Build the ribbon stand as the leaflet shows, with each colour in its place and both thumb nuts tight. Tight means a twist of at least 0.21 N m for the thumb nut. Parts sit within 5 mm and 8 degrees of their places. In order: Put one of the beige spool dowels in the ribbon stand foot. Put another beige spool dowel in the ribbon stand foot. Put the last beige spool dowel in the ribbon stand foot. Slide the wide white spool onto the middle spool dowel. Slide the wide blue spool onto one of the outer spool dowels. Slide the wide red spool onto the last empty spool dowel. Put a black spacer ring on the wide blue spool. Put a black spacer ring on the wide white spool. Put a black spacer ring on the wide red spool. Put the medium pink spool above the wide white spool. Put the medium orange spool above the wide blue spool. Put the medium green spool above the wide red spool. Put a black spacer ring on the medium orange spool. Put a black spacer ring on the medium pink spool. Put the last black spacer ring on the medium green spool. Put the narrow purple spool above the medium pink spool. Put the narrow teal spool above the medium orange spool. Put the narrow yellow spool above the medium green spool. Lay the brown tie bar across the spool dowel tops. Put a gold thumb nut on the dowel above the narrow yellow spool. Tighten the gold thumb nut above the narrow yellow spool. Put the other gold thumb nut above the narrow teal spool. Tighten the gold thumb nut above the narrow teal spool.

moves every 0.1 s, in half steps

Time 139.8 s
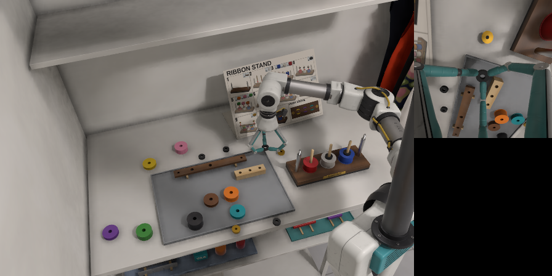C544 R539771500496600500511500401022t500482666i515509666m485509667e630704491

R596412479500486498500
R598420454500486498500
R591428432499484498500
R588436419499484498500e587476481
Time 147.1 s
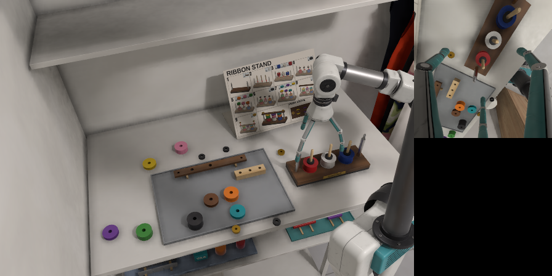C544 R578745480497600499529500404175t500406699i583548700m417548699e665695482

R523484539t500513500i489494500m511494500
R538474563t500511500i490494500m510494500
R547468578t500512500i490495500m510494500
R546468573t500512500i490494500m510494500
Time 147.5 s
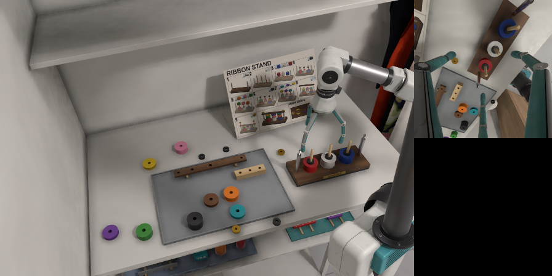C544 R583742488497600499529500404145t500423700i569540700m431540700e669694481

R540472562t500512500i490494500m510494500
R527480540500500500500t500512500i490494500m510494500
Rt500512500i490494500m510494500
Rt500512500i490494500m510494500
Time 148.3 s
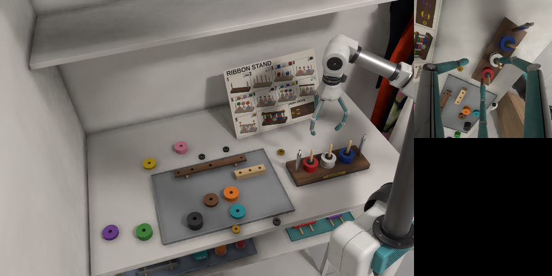C544 R589738497496600498529499404083t500454700i543524700m458524700e671694479

Ri496498500m504498500 B500500503
Rt500505499i495497499m505497499 B500500512
Rt500501500i499500500m501500500 B500500523
Rt500499500i499500500m500501500 B500500534
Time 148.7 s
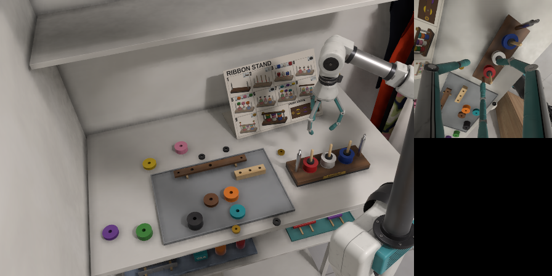C544 R584738497496600498532500405073t500458699i538522699m463521699e667694482

Ri501500500 B500500544
B499500554
B499500562
B500500569
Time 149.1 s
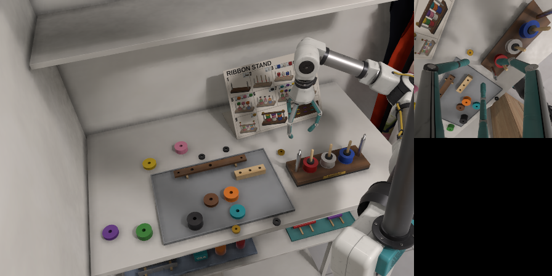C544 R563738494497600498546499411076t500456699i539522699m462523699e647694492

B500500574
B499500579
B499500581
B500500582
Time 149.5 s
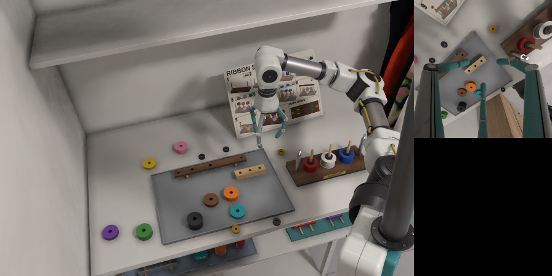C544 R533738484498600497565499424076t500456699i539522699m462523699e615694501

B500500582
B499500580
B499500576
B500501570
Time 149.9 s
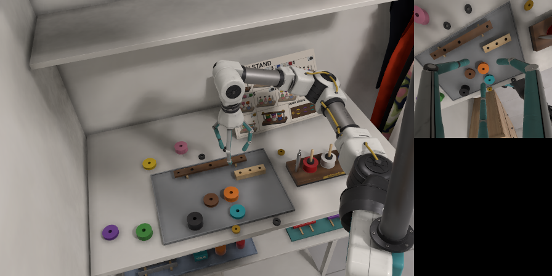C544 R507738469498600497579499439076t500456699i539522699m462523699e581694502

B500501563
B499500555
B499500547
B500500537
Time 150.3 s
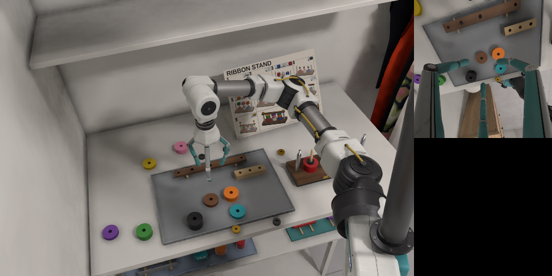C544 R487738450499600497589499455076t500456699i539522699m462523699e557694498

B500500526
B500500514
hold
hold
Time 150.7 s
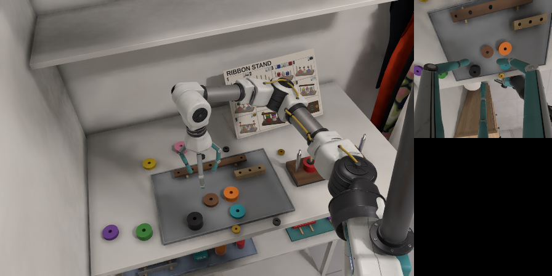C544 R482738444499600496591499460076t500456699i539522699m462523699e550694496

hold
R491510527
R480524559
R470540591
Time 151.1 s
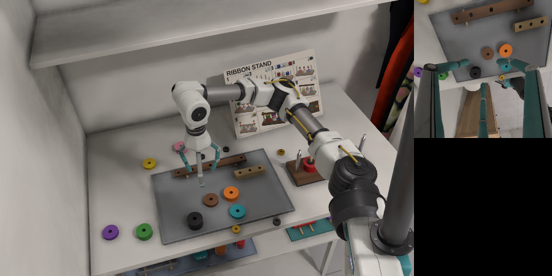C544 R481740448499600496591500459076t500456699i539522699m462523699e551694496

R464550607
R460552616
R460554621
R458552622
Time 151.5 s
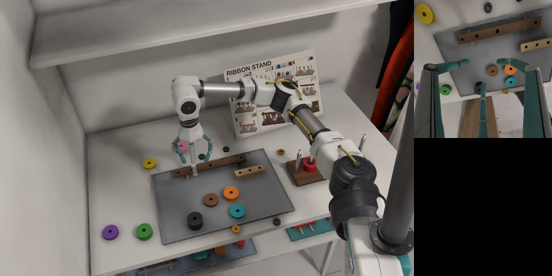C544 R474748467499600496591499460076t500456699i539522699m462523699e554697498

R461552623
R460552621
R461554623
R460556621
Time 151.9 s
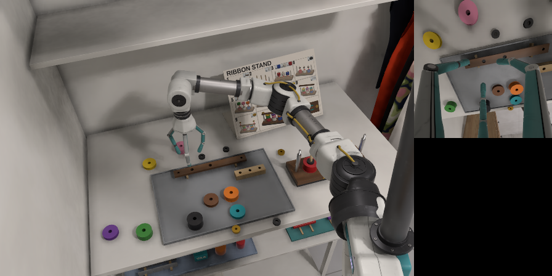C544 R468756485500600495591499459076t500456699i539522699m462523699e553699497

R457556620
R459554619
R461554614
R466546598
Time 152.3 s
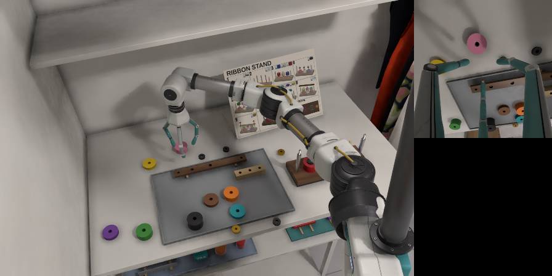C544 R460767508500600495591498459076t500456699i539522699m462523699e545701494

R474536578
R483522551
R492510529
R496502513
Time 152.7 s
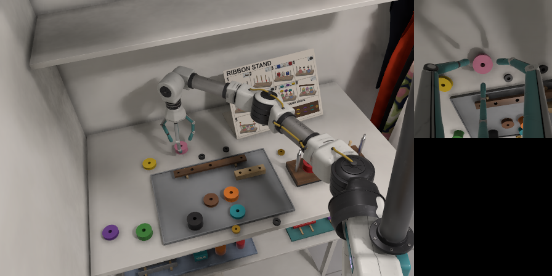C544 R456773519499600495591499460076t500456699i539522699m462523699e538702490

hold
R500498500
R502496499
hold
hold
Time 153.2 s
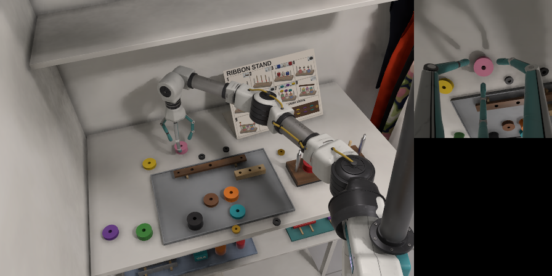C544 R456773520499600496591499459076t500456699i539522699m462523699e537702490

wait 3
R502496495
R502494495
hold
hold
R502496495
hold
hold
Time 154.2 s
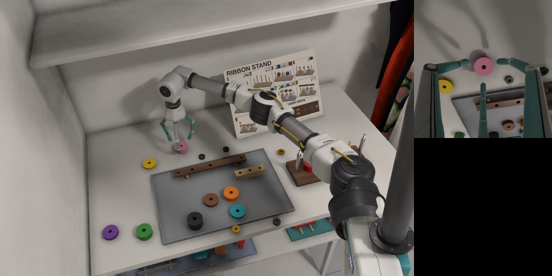C544 R456773520499600496591500459076t500456699i539522699m462523699e537702490

R505510497
R508522498
R508534498
R505534497
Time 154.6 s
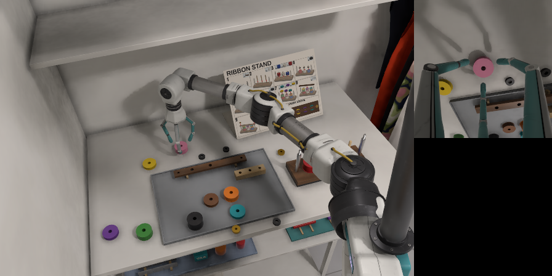C544 R456776520499600496591499459076t500456699i539522699m462523699e538703490

R504528498
R503516496
hold
R503500496
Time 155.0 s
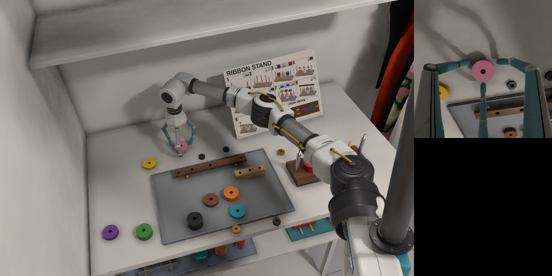C544 R456780520499600496591499459076t500456699i539522699m462523699e538705490

hold
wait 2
R504498498t500505500i495498500m504497500
R504500498t500511500i490495500m509494500
Rt500512500i490494500m510494500
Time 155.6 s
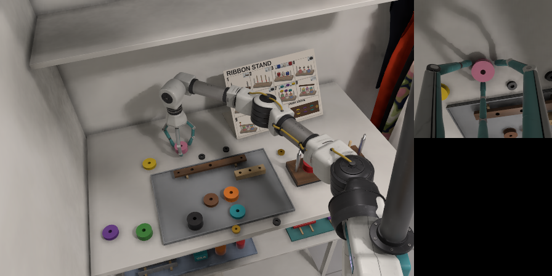C544 R456781520499600496591499459060t500464699i532518699m468518699e538705490

R504498498t500503500i496498500m504497500
Rt500510498i487492497m513492497
Rt500501500i498499500m502499500
R503490496t500510498i489494497m512494497
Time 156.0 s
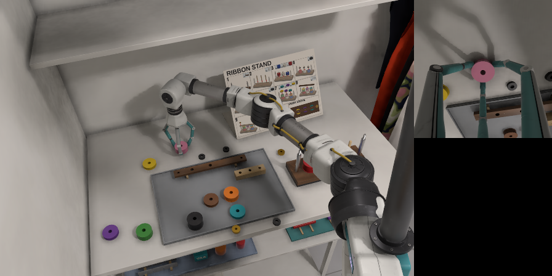C544 R456781520499600496591499459052t500468699i528516699m472516699e538705490

R506482495t500518496i478488494m522488494
R525468483t500522494i472484491m528484491
R551456468500498500500t500519495i474484492m526484492e564484530
R583444452500494500500t500517496i478486493m523486493
